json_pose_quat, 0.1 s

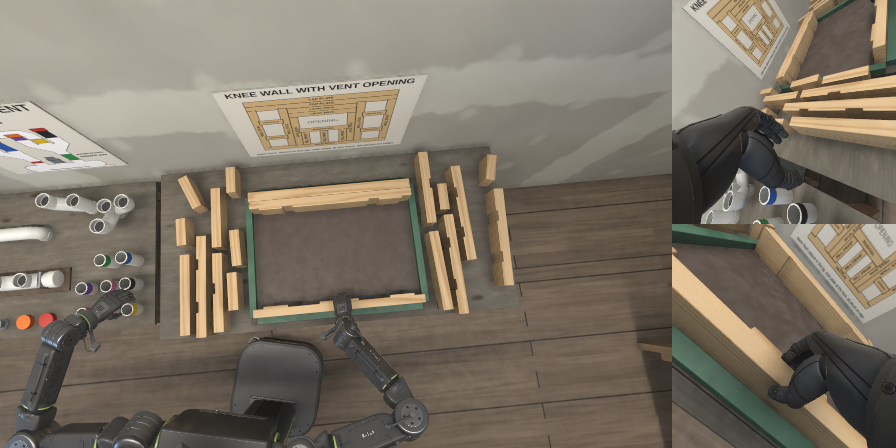R 459 -266 77, -1 -1 -100, 96 27 -1, 24, tips 12 20 104, 17 56 106, 4 56 106, -11 63 102, -24 62 92. L 378 425 251, 1 0 -100, -88 48 -1, 48, tips 13 -9 104, 17 -70 106, 3 -70 105, -11 -70 103, -23 -72 92. Base. Camera 485 -259 1460, 20 3 -98, 12 -99 0
{"right": {"position": [0.459, -0.266, 0.077], "rotation": [0.002, -0.604, -0.797, 0.008], "gripper": 0.024, "thumb": [0.012, 0.020, 0.104], "index": [0.017, 0.056, 0.106], "middle": [0.004, 0.056, 0.106], "ring": [-0.011, 0.063, 0.102], "little": [-0.024, 0.062, 0.092]}, "left": {"position": [0.378, 0.425, 0.251], "rotation": [0.003, -0.512, 0.859, -0.004], "gripper": 0.048, "thumb": [0.013, -0.009, 0.104], "index": [0.017, -0.070, 0.106], "middle": [0.003, -0.070, 0.105], "ring": [-0.011, -0.070, 0.103], "little": [-0.023, -0.072, 0.092]}, "base": [0.000, 0.000, 0.000]}

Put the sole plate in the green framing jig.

{"right": {"position": [0.457, -0.266, 0.075], "rotation": [0.004, -0.605, -0.796, 0.009], "gripper": 0.009, "thumb": [0.013, 0.048, 0.094], "index": [0.017, 0.040, 0.101], "middle": [0.004, 0.047, 0.103], "ring": [-0.010, 0.059, 0.101], "little": [-0.023, 0.060, 0.092]}, "left": {"position": [0.379, 0.422, 0.250], "rotation": [0.002, -0.504, 0.863, -0.004], "thumb": [0.013, -0.008, 0.104], "ring": [-0.011, -0.071, 0.103]}}
